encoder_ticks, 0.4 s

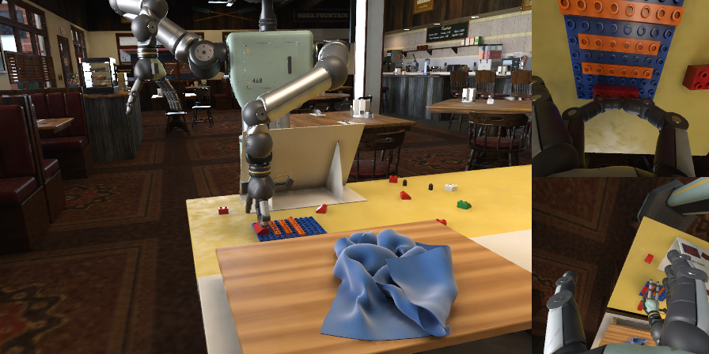R joints 26 130 -10 143 -70 37 17, 278 -403 349, 0 0 -100, -49 87 0, 126, tips 0 -75 145, 23 74 147, 0 74 147, -23 74 147. L joints 82 -12 -111 56 -70 4 -14, 528 -99 27, 0 1 -100, 100 9 0, 0, tips 0 12 127, 23 -102 130, 0 -4 128, -23 -102 129. Torso joints 737. Base. Camera 1564 -204 450, -96 11 -26, 12 99 -3
2341,3528,1939,3674,1251,2469,2246,126,0,-75,145,23,74,147,0,74,147,-23,74,147,2982,1910,782,2690,1257,2091,1889,0,0,12,127,23,-102,130,0,-4,128,-23,-102,129,737,0,0,2048

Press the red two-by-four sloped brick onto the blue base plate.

2334,3528,1943,3669,1251,2469,2244,126,0,-75,145,23,74,147,0,74,147,-23,74,147,2968,1903,771,2665,1266,2097,1876,0,0,11,127,23,-96,135,0,0,127,-23,-96,135,736,0,0,2048
